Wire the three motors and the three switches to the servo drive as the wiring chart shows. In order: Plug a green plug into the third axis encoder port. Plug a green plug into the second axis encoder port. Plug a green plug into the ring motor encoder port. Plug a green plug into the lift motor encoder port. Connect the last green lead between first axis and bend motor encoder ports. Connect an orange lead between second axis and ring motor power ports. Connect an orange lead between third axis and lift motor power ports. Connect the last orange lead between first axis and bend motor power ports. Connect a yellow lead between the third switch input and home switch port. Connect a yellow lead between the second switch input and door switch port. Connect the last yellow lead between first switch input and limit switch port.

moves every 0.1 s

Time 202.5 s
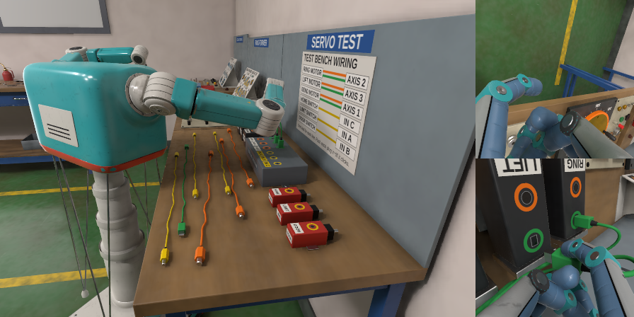C523 R530579567487568572568453557000t500526579i518500626m500519626r515500592e523553458 L372557619477582553412459526000t500474578i525500623m500475624r515500592e312516590

R497517503501494500500
R498510501500497500500
hold
R499500500500499500500
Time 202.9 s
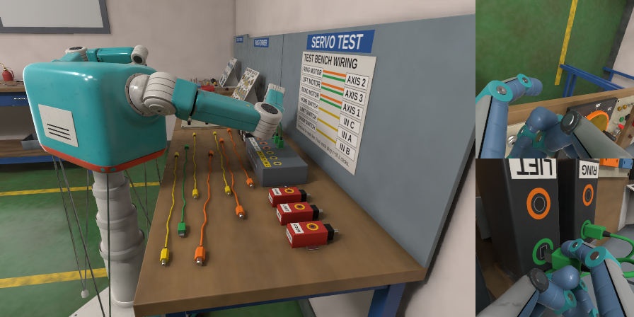C523 R529584568484568571565453560000t500526579i518500626m500519626r515500592e522556460 L372557619477582553412459526000t500474579i525500623m500475624r515500592e312516590

R500498499
hold
hold
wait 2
R499499499502501500500
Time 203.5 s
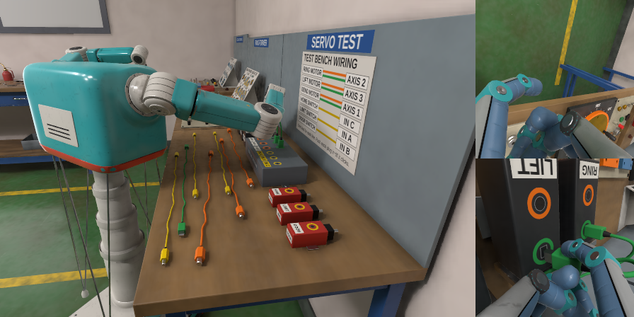C523 R529584568483568571565453560000t500526579i518500626m500519626r515500592e522557460 L372557619477582553412459526000t500474578i525500623m500475624r515500592e312516590

R499500499504501500500
R499501499505501500500
R500501499505501500500
R500500499505501500500
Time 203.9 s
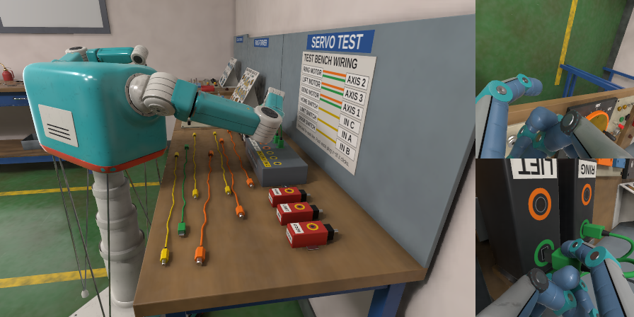C523 R529585568484563576566450556000t500526579i518500626m500519626r515500592e521559457 L372557619477582553412459526000t500474579i525500623m500475624r515500592e312516590

R499500499506501500500e500504493
R499500499506500500500
R500500499505500500500
hold
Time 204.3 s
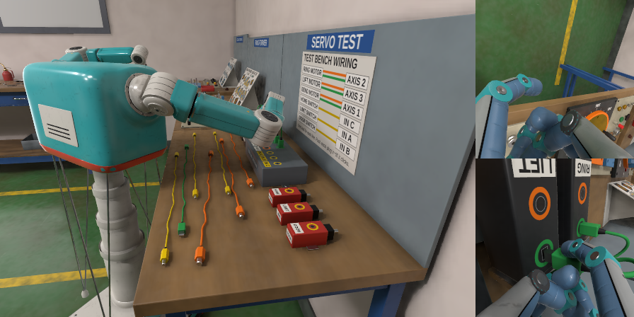C523 R529586568485557581566445551000t500526579i518500626m500519626r515500592e521561454 L372557619477582553412459526000t500474578i525500623m500475624r515500592e312516590

hold
hold
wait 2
R499499499
hold
